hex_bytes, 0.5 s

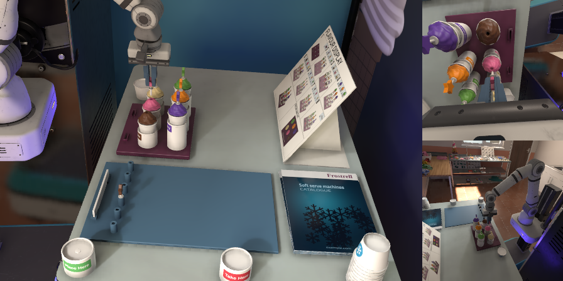R -134 678 1250, 1 98 18, -100 0 4, 7. Camera 853, 3 57 82, 100 -6 0

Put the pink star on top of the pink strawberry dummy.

8257F5868800800800FFF
